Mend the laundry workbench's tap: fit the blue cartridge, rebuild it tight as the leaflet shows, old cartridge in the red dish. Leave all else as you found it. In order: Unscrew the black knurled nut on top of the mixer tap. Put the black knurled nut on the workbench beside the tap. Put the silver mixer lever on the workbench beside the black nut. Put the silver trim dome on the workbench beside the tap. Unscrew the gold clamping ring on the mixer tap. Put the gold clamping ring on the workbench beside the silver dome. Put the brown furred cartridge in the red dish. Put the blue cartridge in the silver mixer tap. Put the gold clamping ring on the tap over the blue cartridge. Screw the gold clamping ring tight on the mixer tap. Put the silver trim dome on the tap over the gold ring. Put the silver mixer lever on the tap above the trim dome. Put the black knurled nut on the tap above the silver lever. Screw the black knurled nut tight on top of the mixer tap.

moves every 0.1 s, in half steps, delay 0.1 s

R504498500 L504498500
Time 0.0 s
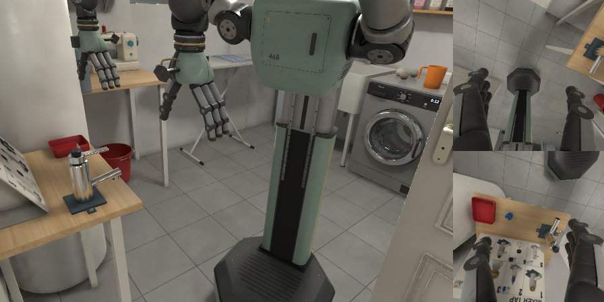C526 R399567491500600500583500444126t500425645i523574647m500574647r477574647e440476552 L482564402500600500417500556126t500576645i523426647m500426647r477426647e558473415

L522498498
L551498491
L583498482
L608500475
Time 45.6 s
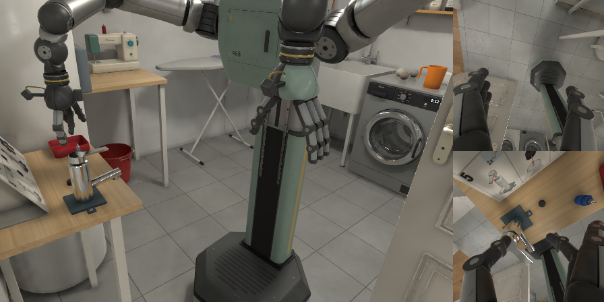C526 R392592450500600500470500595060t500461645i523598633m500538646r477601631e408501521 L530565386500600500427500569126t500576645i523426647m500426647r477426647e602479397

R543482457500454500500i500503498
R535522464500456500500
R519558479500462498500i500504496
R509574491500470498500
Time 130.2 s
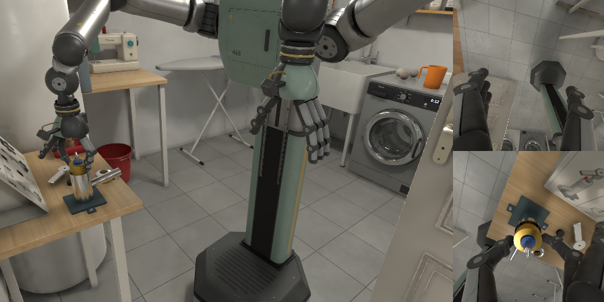C526 R398614442501600500405501531043t500468645i523603629m500528647r477602630e412505508 L530565386500600500427500569126t500576645i523426647m500426647r477426647e602479397

R500498502500504500500t500525491i500494505m500465485r500494505
R502498502500526500500t500523492i500494505m500468487r500494505
R502498502500554500500t500523493i500494505m500469488r500494505
R500498504500578500500t500522494i500494505m500469489r500493505
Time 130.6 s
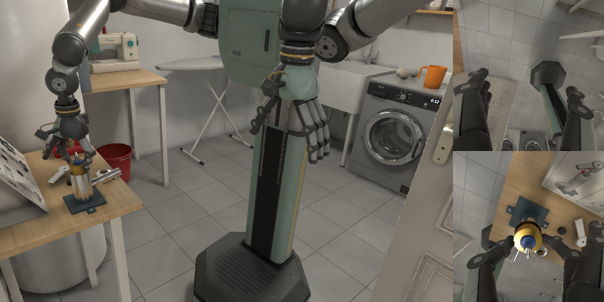C526 R398615442501600500413501550040t500469644i523596635m500527646r477595635e412507508 L530565385500600500427500569126t500576645i523426647m500426647r477426647e602479397

R500498504500594500500t500521494i500493505m500470489r500493504
R500498502500602500500m500471489r500493504
R500498502500604500500t500520494m500472490r500493504
R500498502500604500500i500498501r500493504
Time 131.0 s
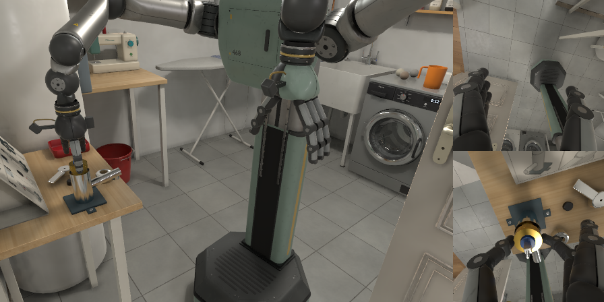C526 R399615442500600500471500596040t500469645i523589640m500527646r477586641e410512510 L530565386500600500427500569126t500576645i523426647m500426647r477426647e602479397

R500498504500604500500i500498501r500493504
R500498504500602500500i500497502m500473490r500494503
R500498502500602500500t500519495i500496502e500510498
R500498504500602500500
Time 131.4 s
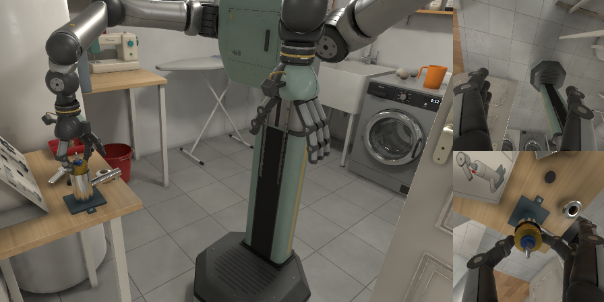C526 R399615442500600500556500583040t500469645i523585642m500527646r477579645e409517511 L530565385500600500427500569126t500576645i523426647m500426647r477426647e602479397

R500498504500602500500e502498496
R500498504500602500500i500498501m500473491
R500498504500602500500i500497501r500499500e502500494
R500498504500602500500
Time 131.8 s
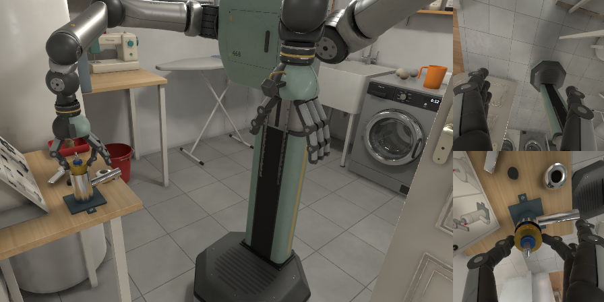C526 R398615442500600499596500529040t500470645i523582643m500528646r477578645e409517511 L530565385500600500427500569126t500576645i523426647m500426647r477426647e602479397

R500498502500602500500e502498494
R500498504500602500500t500517495i500497501m500474491e505494492
R500498504500602500500e505494492
R500498504500602500500m500475492
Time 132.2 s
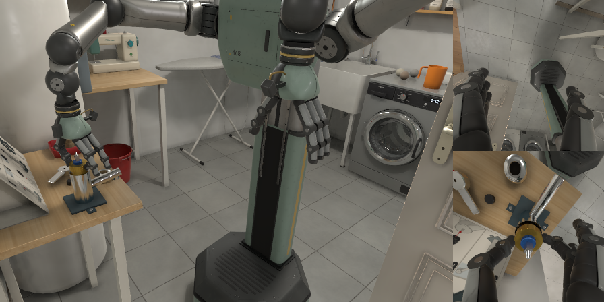C526 R398615442500600500588500453040t500470645i523578645m500528646r477577645e409516511 L530565386500600500427500569126t500576645i523426647m500426647r477426647e603479397

R500498504500602500500t500516496e502504494
R500498504500604500500e502500494
R500498504500604500500e502498494
R500498504500602500500e502504494
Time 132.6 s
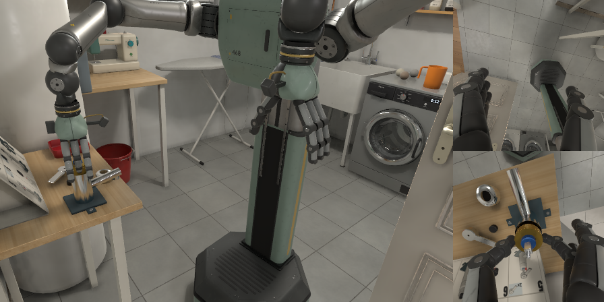C526 R398615442500600500529500404040t500470645i523578645m500528647r477577645e409517511 L530565385500600500427500569126t500576645i523426647m500426647r477426647e602478397

R500498502500602500500e505500492
R500498504500602500500t500515496m500476492e502502494
R500498504500602500500e502502494
R500500504500604500500
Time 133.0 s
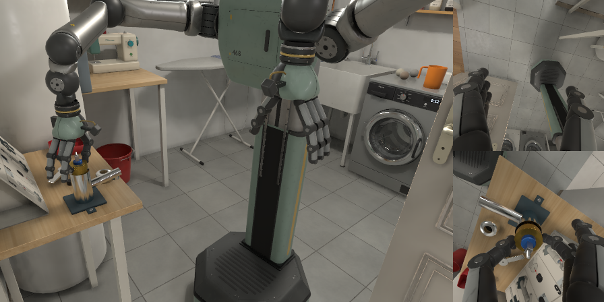C526 R398615442500600500453500412041t500470645i523578645m500528647r477577645e409517511 L530564385500600500427500569126t500576645i523426647m500426647r477426647e602478397

R500498502500596500500
R500498504500558500500e500510498
R500500504500520500500
hold
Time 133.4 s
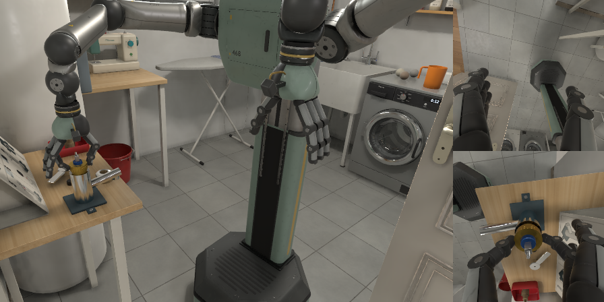C526 R398615442500600500418500442040t500470645i523578645m500528646r477577645e408519511 L530565386500600500427500569126t500576645i523426647m500426647r477426647e603479397

hold
R500498502500494500500t500512497m500482495
R500498502500490500500t500504499m500494499
R500498502500480500500t500499500m500501500e505484492
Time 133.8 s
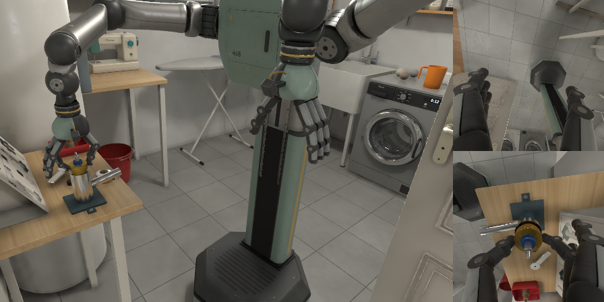C526 R398615442500600501420500440041t500469645i523578645m500528647r477577645e409519511 L530565386500600500427500569126t500576645i523426647m500426647r477426647e602479397

R502498502500464500500
R502498502500434500500m500501500e507476490
R502500504500408500500t500499500m500501500
R500498502500398500500t500497500i500502499m500503500r500502499
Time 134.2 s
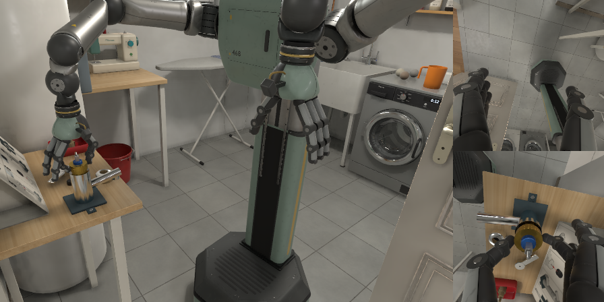C526 R398615442500600501466500406045t500467645i523578645m500531647r477577645e410514510 L530565386500600500427500569126t500576645i523426647m500426647r477426647e602479397

R502498502500396498500t500494500i500509495m500506500r500509495
R502496502500398500500t500495500i500516491r500514493
R502498504500396500500t500497500i500516490m500503500r500518489
R500498504500396500500i500511493r500514491
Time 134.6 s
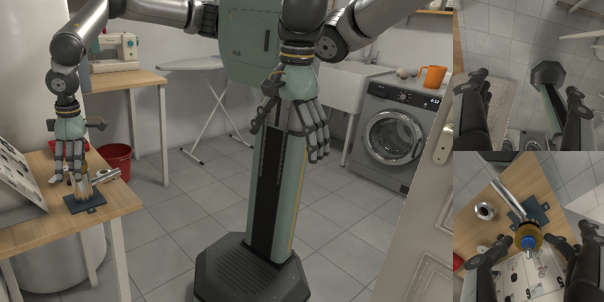C526 R398615442499600501534501406055t500463645i523592637m500535647r477591638e411510509 L530565386500600500427500569126t500576645i523426647m500426647r477426647e602479397

R502500504500396500500i500508494r500510492e502500496
R502498502500398500500i500506496r500506495e500506498
R500500504500398500500i500506496r500504497e500508496
R500498502500396500500e500506498
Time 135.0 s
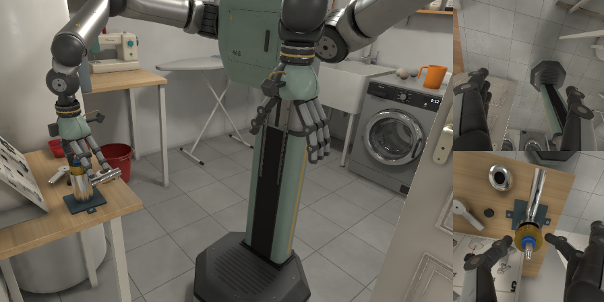C526 R398615442499600500591501459055t500463645i523601630m500535647r477601630e411509509 L530565386500600500427500569126t500576645i523426647m500426647r477426647e602479397

R502498504500396500500r500501499e500506498
R502498502500396500500i500501499
R500498502500396500500i500502498e502502494
R500498502500394500500e500506496
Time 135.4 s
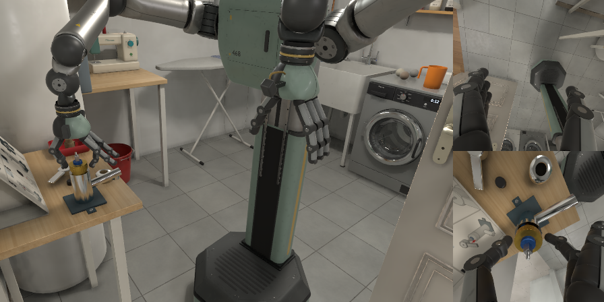C526 R398615442500600500593500536055t500463645i523601631m500535647r477599632e411509509 L530565386500600500427500569126t500576645i523426647m500426647r477426647e602479397

R500500504500396500500r500502498e500506498
R502500502500396500500e502504494
R502498502500396500500e502500496
R500496502500396500500r500503498e500502500
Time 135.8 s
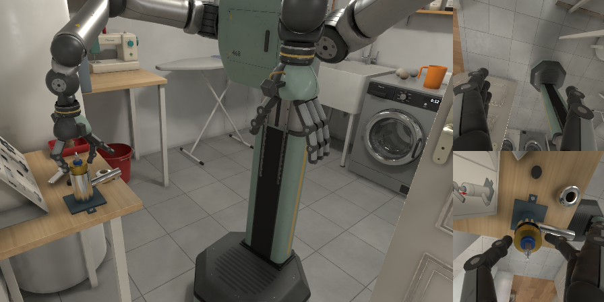C526 R398615442500600500539500592055t500463645i523601631m500535647r477598633e411509509 L530565386500600500427500569126t500576645i523426647m500426647r477426647e602479397

R500498504500398500500
R500500504500396500500r500504496e502502494
R500498502500396500500r500503497e500508496
R500500502500396500500
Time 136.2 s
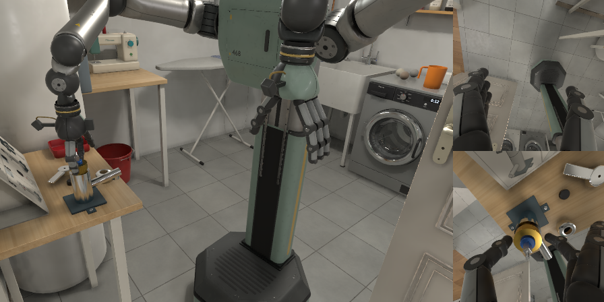C526 R398615443500600500462500592055t500463645i523601631m500535647r477601630e411509509 L530565386500600500427500569126t500576645i523426647m500426647r477426647e602479397

R502498502498396500500e500504498
R502496502500398500500
R500498504500404500500
R500498502500440500500
